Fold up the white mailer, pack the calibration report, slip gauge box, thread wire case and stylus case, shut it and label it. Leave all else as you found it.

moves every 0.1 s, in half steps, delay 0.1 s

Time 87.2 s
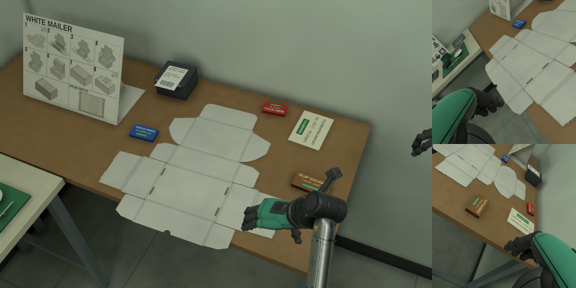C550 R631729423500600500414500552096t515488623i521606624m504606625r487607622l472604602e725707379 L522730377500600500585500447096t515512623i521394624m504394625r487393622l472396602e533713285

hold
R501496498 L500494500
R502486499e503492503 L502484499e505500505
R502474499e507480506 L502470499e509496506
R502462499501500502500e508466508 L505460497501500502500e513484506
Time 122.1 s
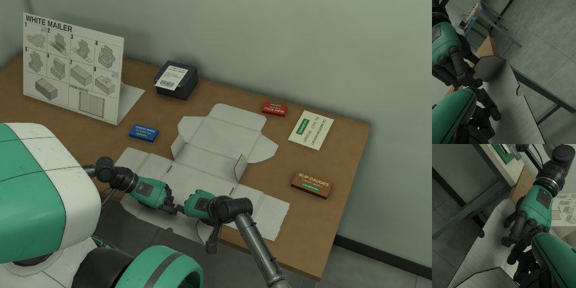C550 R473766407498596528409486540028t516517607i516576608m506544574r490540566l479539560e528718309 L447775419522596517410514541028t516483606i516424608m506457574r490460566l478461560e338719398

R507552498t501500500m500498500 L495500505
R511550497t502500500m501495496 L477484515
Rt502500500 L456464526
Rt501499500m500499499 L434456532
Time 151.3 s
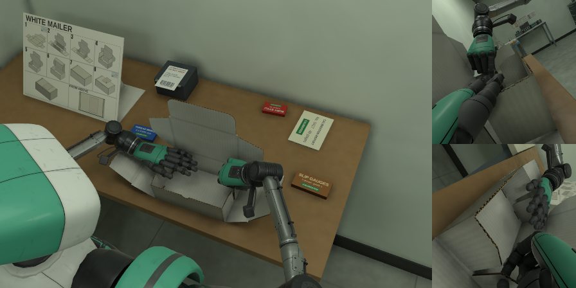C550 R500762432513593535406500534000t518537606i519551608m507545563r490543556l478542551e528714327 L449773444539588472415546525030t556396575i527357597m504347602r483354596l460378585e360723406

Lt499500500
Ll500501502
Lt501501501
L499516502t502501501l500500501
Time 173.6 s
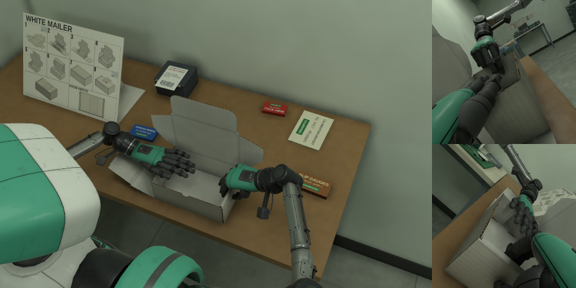C550 R497760423477595520412471538003t516540622i525558625m507559624r490545557l478542551e529714325 L448773443538588470415546526028t551395574i527357597m504347602r483354596l459375579e358722406

R506500500506502518500 Ll500501503
Ll500501503
Rt507536478i496479492m501481490 Ll500502503
Ll500502503
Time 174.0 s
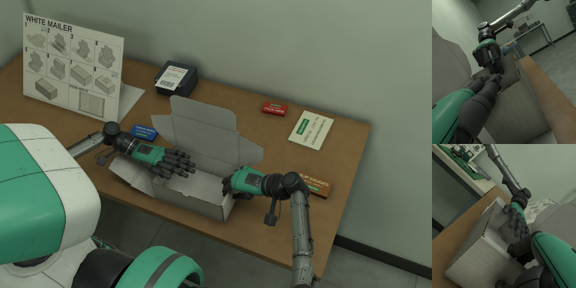C550 R498761423467591525416460536003t514542622i523560625m503560625r490544556l478542550e528716324 L448773443539588471415546526028t551395574i527357597m504347602r483354596l460375582e358722406

R501500502498500499500i497479491m503480489 Ll500502503
R499504504494500490500
R497508505491500481500
R495514505489500478500m496482491 Ll500502502
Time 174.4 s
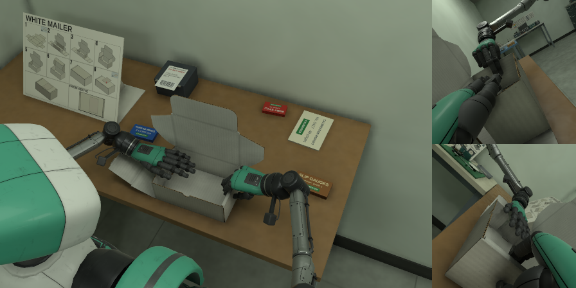C550 R498761423470593523415463537003t513541622i520559625m509560625r490543555l478542550e528716324 L448773443539588471415546526028t551395574i527357597m504347602r483354596l460376584e358722406

R495518503489500480500 Lt500500501l500502502
R495522503491498487500 Ll500502503
R498526501493498494500t508536478m498481490 Ll500502503
R498530501t507535480i501478490m498479488 Lt500501501l500501502
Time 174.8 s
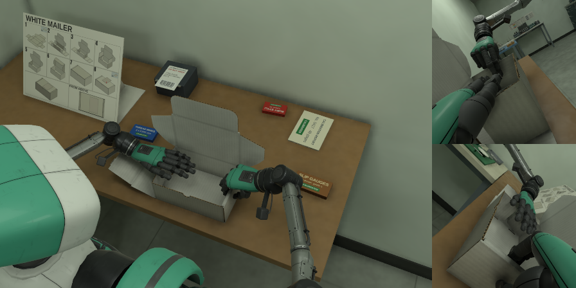C550 R498761423482596519411476539003t513542622i519560625m507560626r491543553l478542550e529713325 L448773443538588471415546526028t551395574i527357597m504347602r483354596l460377585e359722406

Rt506528485i501481492m497483491r499500501
Rt502512495i500493497m498493497r500500501
Rt500500499i499500500m501500500r501500500 Ll500501501
Rt500499499i498501500m500501500r500501500 Lt501500500l499500500
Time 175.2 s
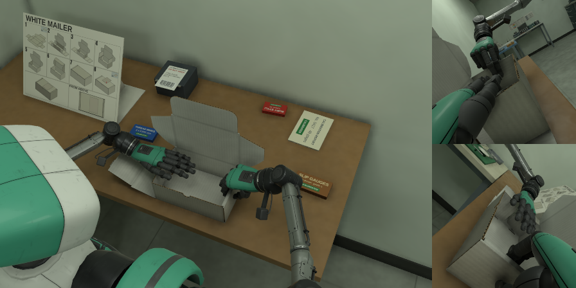C550 R498761423482596520411476539004t514541622i522560625m508560626r491543553l478542550e529714325 L448773443538588471415546526028t550395575i527357597m504347602r483354596l460377586e359722406

R498530501t500499500i498502500m500502500 Ll500501501
Rt500499500i499503500m500503500r499500501 Ll500501500
Rt500495500i499505500m500504500l500500501 Ll500501501
Rt501492501i501503500m500502500r500498506l501497503 Ll500501501
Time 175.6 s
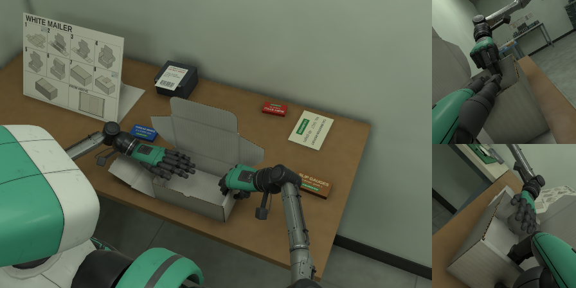C550 R498761423483596520411476538009t513538622i519562625m507563626r491543552l478542550e529714325 L448773443538588471415546526028t550395574i527357597m504347602r483354596l460377585e359722406

Rt501492502i502501500m499501500r499498512l501498505
R498526499t501496502i503500500l501498505
R495522503m499499500r498503513l500500506
R493520502t501500500i502499499m500499499r499503512
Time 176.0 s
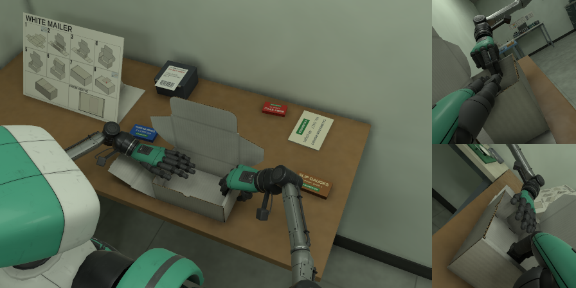C550 R499761423483596521411476539020t514530624i521565626m507565626r490539559l479539555e530713325 L448773443538588471415546526028t550395574i527357597m504347602r483354596l460377585e359722406

R493520502i501499500m500499499r499502511l500500502
Rr500502510l501500501
hold
L498512499
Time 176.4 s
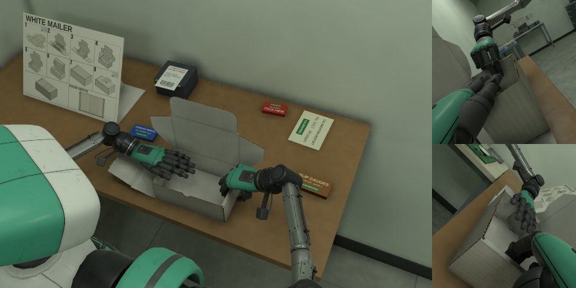C550 R498761423483597520411476539020t515530624i523565626m507565625r490540566l478539559e530713325 L448773443539588471415546526028t551395574i527357597m504347602r483354596l460377585e358722406

Rm500498500r500502506 L498484499
L500448500498500501500
L492426506508498502500t503501500
R496522499i501499499 L480426511519498505500t504501500l500499499
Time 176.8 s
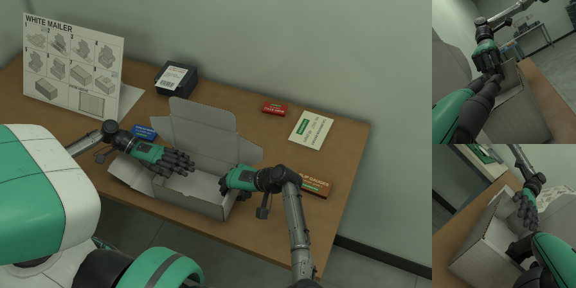C550 R498761423483596520411476539020t515530624i523565626m507565626r490541569l479539559e530713325 L448768443538588471415545525028t551395575i527357597m504347602r483354596l460378586e356721406

Rm499497499 L469432515525500509500t504501500
Ri500498499r499501504 L466434518528500510500
Rr499501503 L466436520529500508500e448458507
L466436520529500508500
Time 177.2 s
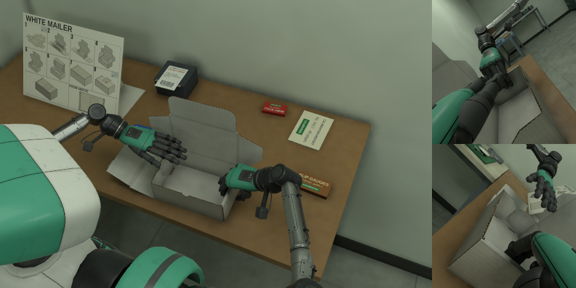C550 R498761423483596520411476539020t515530624i524565625m506565626r490541569l479539559e530713325 L442753446533594487412535532030t555396575i527357597m504347602r483354596l460377585e345715408

Rr500501502 L466438520529500508500
Rm500497498r500500502 L468440518527498507500
L480462511517500505500
Ri500498500r500499502 L492486506
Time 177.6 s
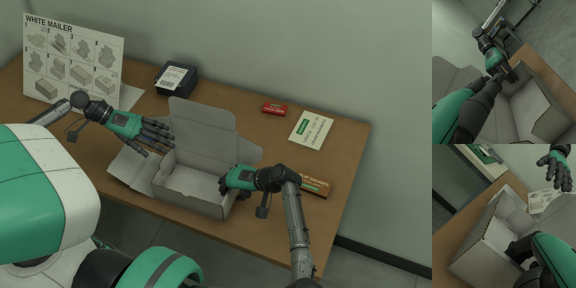C550 R498761424483597520411476539020t515530624i524564625m506565625r490541568l479539559e530713325 L434739451528596508410523538030t555396575i527357597m504347602r483354596l460377585e336706408

Rm501497499r500499502
Rr500499501
Ri499499500
Rr501499501
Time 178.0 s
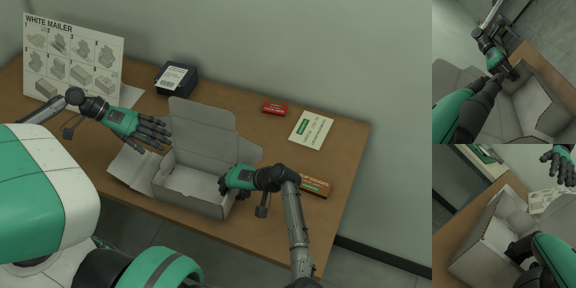C550 R498761424483597519411476539018t515530624i524563625m507564625r490540567l479539559e529713326 L433737451527596511410521539030t555396575i527357597m504347602r483354596l460377585e335705408

Ri500501500 L503502503
Rm499499500
L503502503
hold
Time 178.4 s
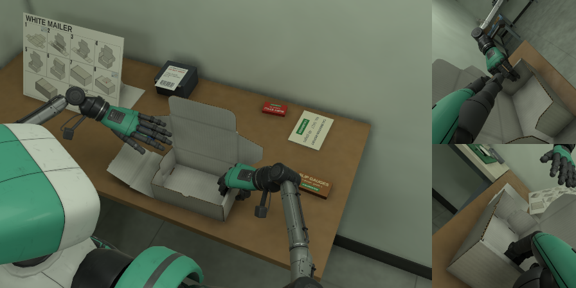C550 R497761424483597519411477538019t515530624i524564625m506563625r491540566l479539559e529713326 L433737451527596511410521539030t555396575i527357597m504347602r483354596l460377585e335705409

Rr499499502
hold
Lt502501500i500501501
Rm500500501 Lt518516509i499508509m501505505r500506506l500501501
Lt522545528i498519518m501517514r502546524l501515511
Lt503573543i498528521m502533520r505590508l510557516
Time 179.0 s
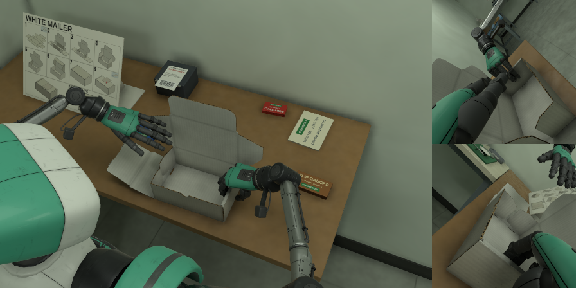C550 R498761424483597519411477538019t515530624i524564625m506563626r490540566l479539559e529713326 L433737451527596511410521539034t567405580i526362603m505350606r483359602l460379587e335705409

Rm500501499r500500501 Lt460588540i498527517m502535516r507591467l517578487
Lt445568522i499518509m501528508r505552449l515560461
Lt454542504i499509504r502515464l512522461
Rr500500502 Lt478520497l504502483
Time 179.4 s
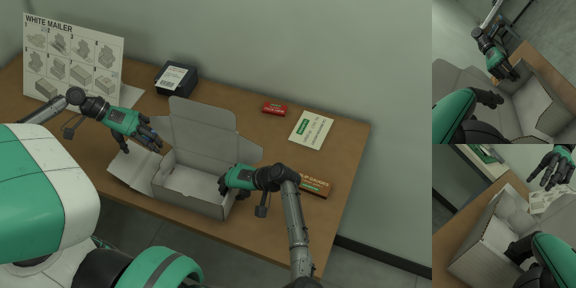C550 R497761424483597519411477538019t515530624i524564625m506564625r490540565l479539559e529713326 L433737451527596511410521539092t531499626i524392623m506391625r490459574l477461570e335705409

Lr500501495l501500495
Lt496504499
L483506508498492499500t497491501i500505501m500505500
L445518520491478494500t498488501i500510501m500511500
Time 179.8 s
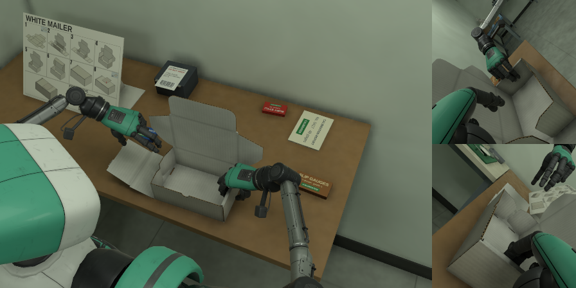C550 R498761424483597519411477538019t515530624i524564625m506564625r490540566l479539559e529713326 L433737451527596511410521539096t516512623i524394624m506394625r490460566l479461560e335705409

L411528530486468490500t500486501i500513501m500512500
Rr500499502 L398532533485464488500i500512500m500512500
L402536534485466486500i500511500m500512500e438462452
L406542533488470482500i500511500m500512500
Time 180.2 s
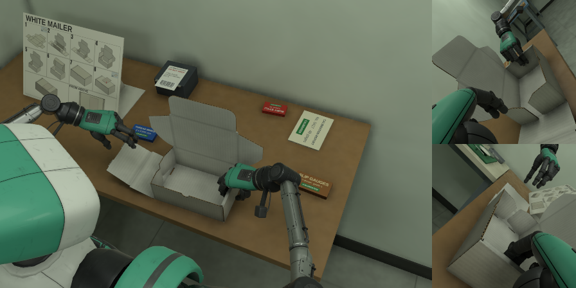C550 R497761424483597519411477539019t515530624i524564625m506564625r490540566l479539559e529713326 L412744458533594509406532511069t516495626i523412626m506411625r490460566l479461560e320698398

L413552533492480477500t499498498i500511500m500512500
L419566532493492471500t499492499i500511500m500512500
L432572530497498466500t500489500i500512500m500512500
L454574519500500461500t500488500i500512500m500512500
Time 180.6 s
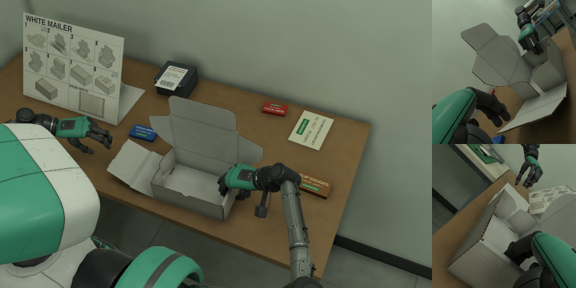C550 R498761424483597519411477538019t515530624i524564625m506564625r490540566l479539559e529713326 L396754464548587508412548501051t515491624i523425626m506425625r490460566l479461560e317702392

L486570505500500461500t500489500i500506500m500505500
L521556491499502465500t500489500i500505500m500505500
L553534479499504473500t500503500i500488500m500488500
L579508469499506481500t500508500i500486500m500486500e527530491
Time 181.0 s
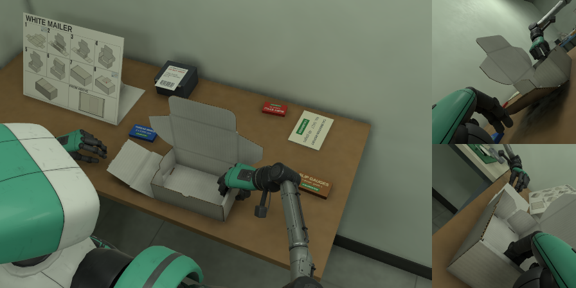C550 R497761424483597519411477538019t515530624i524564625m506564625r490540566l479539559e529713326 L396766463570571508429570501029t515477624i524434626m506434625r490460566l479461560e328718389

L592484466499510487500e519518497
L593466471499520487500e526512513
L592456475499526487500
L591456477499530489500t500501500
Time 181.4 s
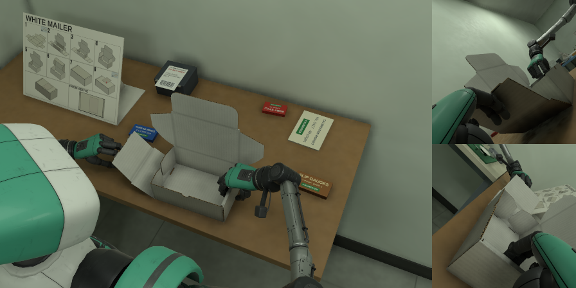C550 R498761424483597519411477539019t515530624i524564625m506564625r490540566l479539559e529713326 L414762456578563500437578507051t515486624i524420626m506420625r490460566l479461560e334723389

L592462475499532489500
L592474475498532491500
L590486474498528493500
L581492474499516498500e546504521
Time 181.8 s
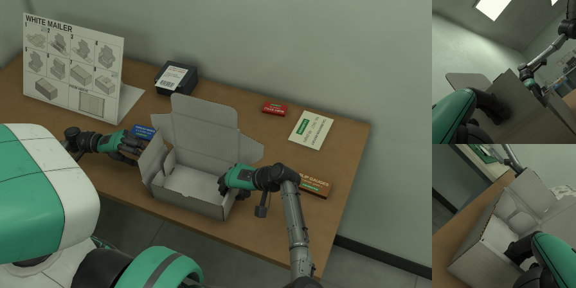C550 R497761424483597519411477538019t515530624i524564625m506564625r490540566l479539559e529713326 L434755450580557481447582520052t515487624i523420626m506420625r490460566l479461560e346725397

L567496474499506502500t500498500i500501500m500501500e523502508
L551498478504502509500t501491499i500504499m500504499r500499499l500500499
L539506486507500519500t501483497i500507499m500508498r500500497l500500497
L525508492511498530500t502474494i499513498m500513497r500500497l501500497
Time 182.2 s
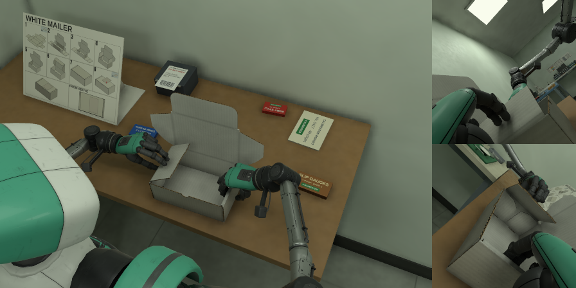C550 R497761424483597519411477539019t515530624i524564625m506564625r490540566l479539559e529713326 L446754445577560477445580524044t515481624i523424625m506422625r490460565l479461559e353726399

L516506496511498528500t500503501i500499501m500500501r500500501l500500501
Rr500501503 L509504498507500514500t499507502m500496502r500500502l500500502
L506502500503500505500t499509502i501495501m500493503
Li501497500m500496501r500500501
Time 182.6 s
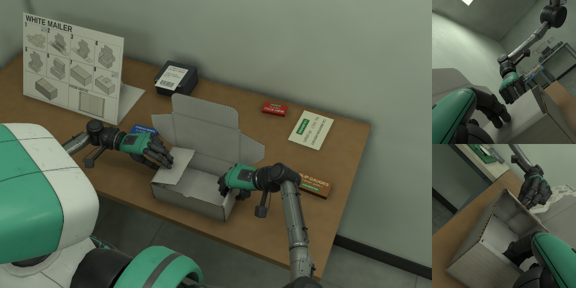C550 R498761424483597519411477539019t515530624i524564625m506564625r490540565l479539559e529713326 L448755444567571481434570528043t515482625i523424626m506425625r490460565l478461559e350723401

Rr500500504
L502506501502500507500t500499500i500501500m500501500
L506508500507500520500t501497499i500501500m501500500
L509510498512500532500t501489498i499504499m500504499r500500499
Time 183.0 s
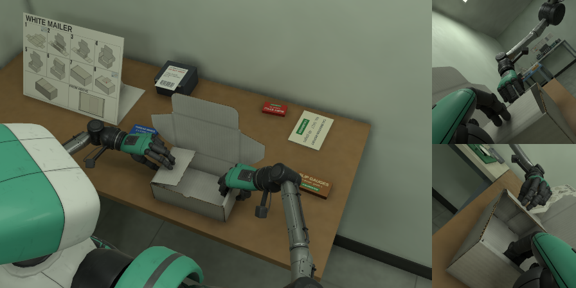C550 R498761424483597519411477539019t515530624i524564625m506564625r490540565l479539559e529713326 L448755444564574483431566529048t514485625i524422626m506422626r490460566l478461559e349723401

L511510499515500535500r500499498l501500499
L509512498515500537500m500504499l501500498
L509514498515500537500i500503500m500504499r500500498
L509516498514500535500i500503500
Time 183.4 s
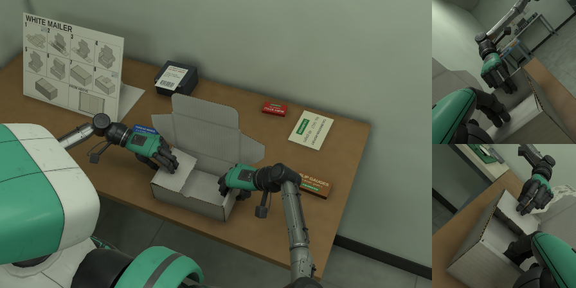C550 R498761424483597519411477539019t515530624i524564625m506564625r490540565l479539559e529713326 L449758444543590491417543535039t515478624i523425625m506424625r490459564l479461558e347718406

L509518498514500533500t501496500i500503500m500503500r500500499
L506518500513500530500t501496500
L504516501511498528500t501496500i500502500
L501514502510498523500t500495500i500502500m500502500e509482519
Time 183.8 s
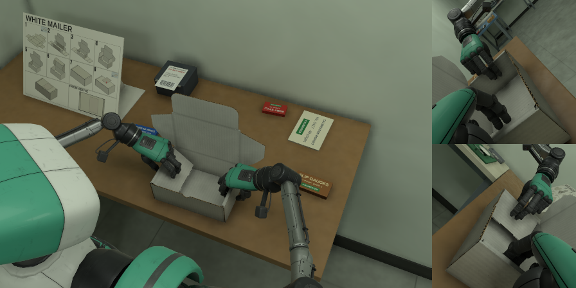C550 R498761424483597519411477539019t515530624i524564625m506564625r490540565l479539559e529713326 L449761444519598502409516538034t515476624i523428625m506428625r490460563l479461557e350713411

L499510504508500517500i500503500
L497506505503500511500m500502500
L495502505t500496499i500504500m500503500
Rr499501504 L495502505498500499500
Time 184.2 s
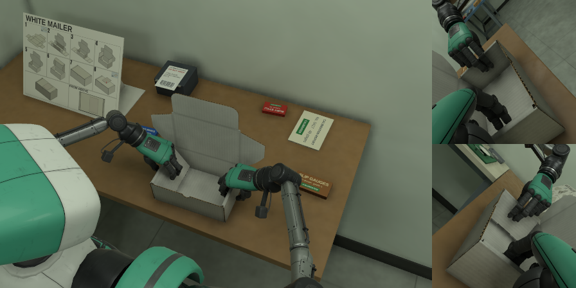C550 R498761424483597519411477539019t515530624i524564625m506564625r490540566l479539559e529713326 L449762444510599506408507538029t515473624i523429625m506429625r490460563l479461557e351711413

L492500506499500496500t501496499
L492500506498500493500
L492500506496502491500
Rr500500503 L490500508495502488500t500498500m500503499
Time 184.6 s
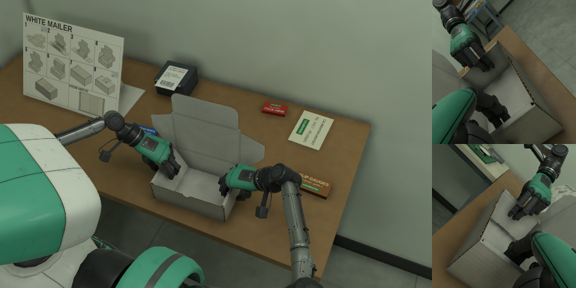C550 R498761424483597519411477539019t515530624i524564625m506564625r490540566l479539560e530713325 L448762445513599504408511538026t515470623i524429625m506429625r490460563l479461557e350711413

L490500508493500486500t500498500i500504499m500504499
L492500506493500486500t500497500i500505499r500500499l500499499
L494500507494500484500t500496499i499506499m500505499
L494500507493500481500t500495499i499506499m500506499r500499499
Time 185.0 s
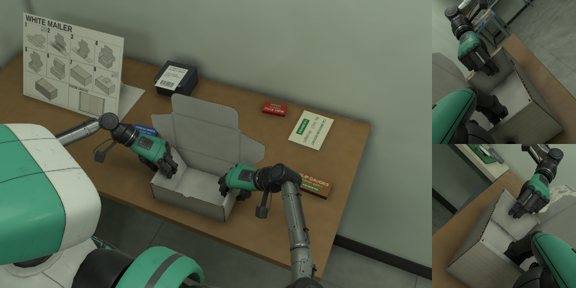C550 R498761424483597519411477539019t515530624i524564625m506564625r490540566l479539560e530713325 L447762445523597500410521538022t516467623i524430625m506430625r490460563l479460556e348712411

L494500509491500481500t500495498i499507499m500506498r500499499l500500499
Rr501500503 L494500507492500483500t501494499i500507499m499507498
Lt501493498i500507499m499507498r500500499
L498498506t501492498i499507498m499507498r500500499
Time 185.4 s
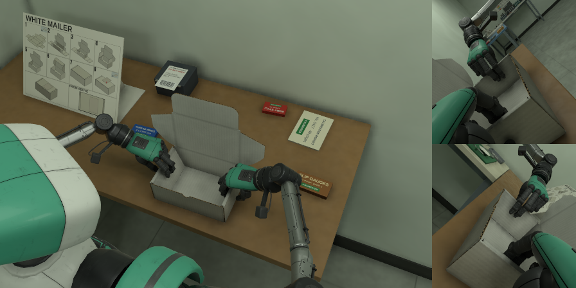C550 R498761424483597519411477539019t515530624i524564625m506564625r490540566l479539559e529713325 L446762445534594495413533537016t516464622i524433625m506433625r490459562l478460556e346715408

Lt501491497i499508498m500508498r500500499l500500499
Lt501490497r500500499
Rr499499503 Lt501488496i499508498m500508497r500499499
Lt501491497i499506499m500506498r500500499
Lt500498499i500502499m500502499r500500501
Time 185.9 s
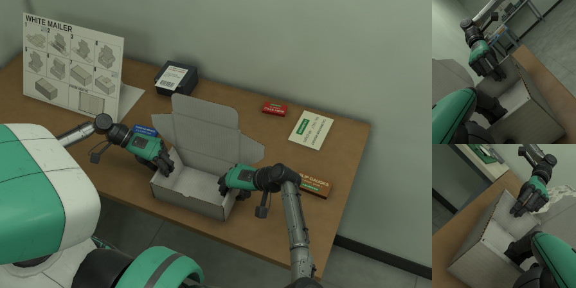C550 R498761424483597519411477539019t515530624i524564625m506564625r490540566l479539559e529713325 L446762445534594495413534537014t516463622i523434625m506434625r490458560l478460555e346715408

L502500501501500502500t500501500i500499500m500499500
L509500498505500514500
L514502495510500525500
L516504494513500530500
L516506494513500530500t500497499
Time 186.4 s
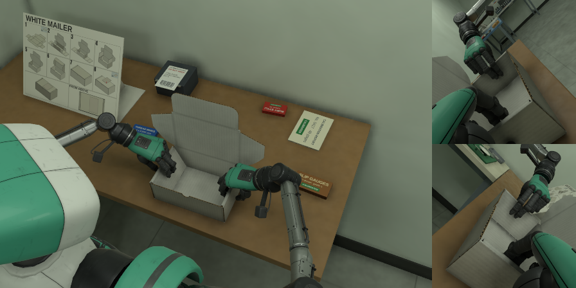C550 R498761424483597519411477539019t515530624i524564625m506564625r490540566l479539559e529713326 L447762445525597499411524538020t515467623i523433625m506433625r490459561l478460555e348713410

L513508497511498528500t500495499i500502500m500502500
L511510499509500521500i500504499m500504499r500501504l501501505
L506510500503500511500t502477492i499511497m499511496r500501502l501501503
L500508500t505462482i498518494m499517492r500500499l500499499
